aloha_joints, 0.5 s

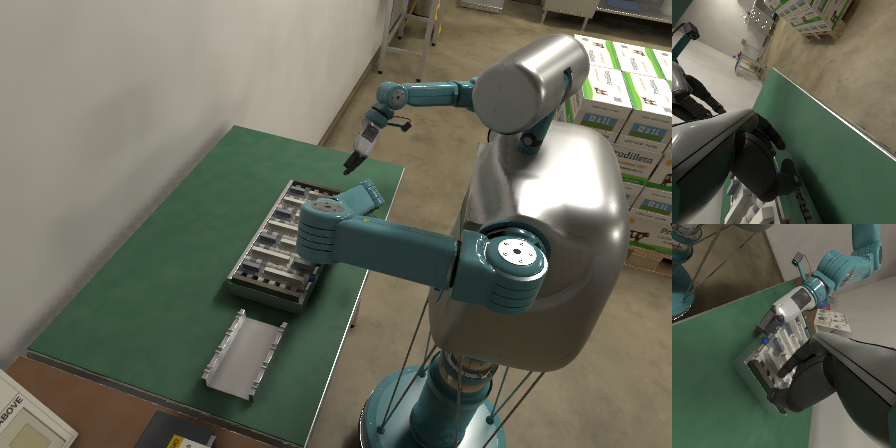R joints 37 72 -35 119 94 -55 -66, 441 -268 124, 42 0 -91, 0 100 0, 11, tips 16 29 124, 15 65 126, 6 44 74. L joints 93 2 -114 100 44 -37 29, 394 -134 37, 33 0 -95, 0 100 0, 8, tips 17 -30 106, 18 -64 108, 6 -44 74. Torso joints 314. Base. Camera 210 811 911, 17 -72 -67, -95 -30 8
[1.625, 0.032, -1.997, 1.745, 0.770, -0.649, 0.498, 0.09, 0.017, -0.030, 0.106, 0.018, -0.064, 0.108, 0.006, -0.044, 0.074, 0.651, 1.265, -0.610, 2.080, 1.649, -0.953, -1.152, 0.11, 0.016, 0.029, 0.124, 0.015, 0.065, 0.126, 0.006, 0.044, 0.074, 0.314, 0.000, 0.000, 0.000]

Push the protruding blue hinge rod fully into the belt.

[1.624, 0.032, -2.001, 1.698, 0.738, -0.633, 0.471, 0.09, 0.017, -0.031, 0.106, 0.018, -0.064, 0.108, 0.006, -0.044, 0.074, 0.652, 1.263, -0.610, 2.078, 1.649, -0.954, -1.153, 0.11, 0.015, 0.028, 0.124, 0.015, 0.065, 0.125, 0.006, 0.044, 0.073, 0.314, 0.000, 0.000, 0.000]
